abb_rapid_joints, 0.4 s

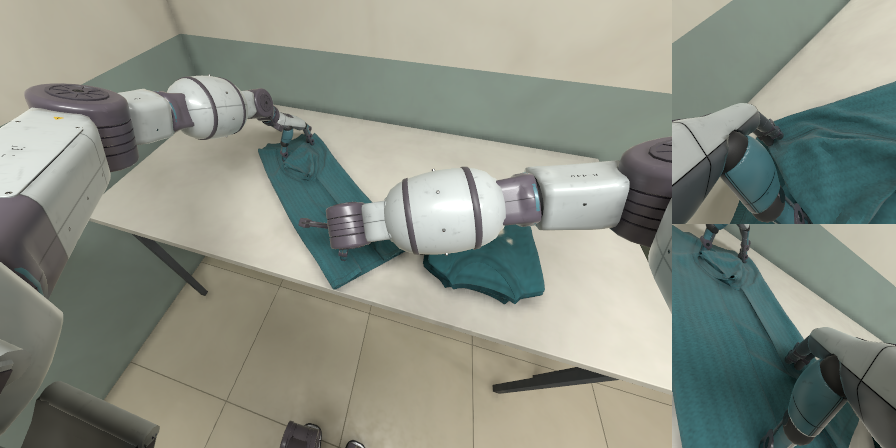R joints 105 17 -115 113 -146 82 -66, 592 101 822, 2 0 -100, 100 -5 2, 117, tips 22 -8 152, 30 129 154, 6 130 155. L joints 100 44 -102 53 112 -32 -26, 930 412 822, 2 -1 -100, -91 42 -2, 118, tips 22 8 152, 30 -129 154, 6 -130 154. Torso joints 484. Base. Head 17 53. Camera 183 22 1439, 57 18 -80, 30 -96 0
T_ROB_R: MoveAbsJ [104.7,17.0,-114.8,113.4,-145.9,81.9,-65.6], vmax, fine, tool0;
T_ROB_R: g_MoveTo 116.8;
T_ROB_R: Set_thumb [22.4,-7.6,151.6];
T_ROB_R: Set_index [29.8,129.3,153.7];
T_ROB_R: Set_middle [5.7,129.8,154.6];
T_ROB_L: MoveAbsJ [99.9,43.5,-101.8,53.3,112.1,-32.3,-26.4], vmax, fine, tool0;
T_ROB_L: g_MoveTo 117.7;
T_ROB_L: Set_thumb [21.8,8.5,152.0];
T_ROB_L: Set_index [30.3,-129.5,153.7];
T_ROB_L: Set_middle [5.9,-129.8,154.1];
Set_torso [484.3];
Set_base [0.0,0.0,0.0];
Set_head [17.2,53.2];

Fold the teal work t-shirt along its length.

T_ROB_R: MoveAbsJ [103.2,15.9,-113.9,113.8,-144.5,86.6,-61.4], vmax, fine, tool0;
T_ROB_R: g_MoveTo 117.1;
T_ROB_R: Set_thumb [22.4,-8.6,151.6];
T_ROB_R: Set_index [29.8,129.4,153.9];
T_ROB_R: Set_middle [5.6,128.9,154.8];
T_ROB_L: MoveAbsJ [98.5,40.1,-99.3,49.4,116.0,-34.8,-34.2], vmax, fine, tool0;
T_ROB_L: g_MoveTo 116.9;
T_ROB_L: Set_thumb [22.5,8.2,152.5];
T_ROB_L: Set_index [30.2,-128.6,153.7];
T_ROB_L: Set_middle [5.9,-129.8,155.1];
Set_torso [485.5];
Set_base [-0.2,0.0,0.0];
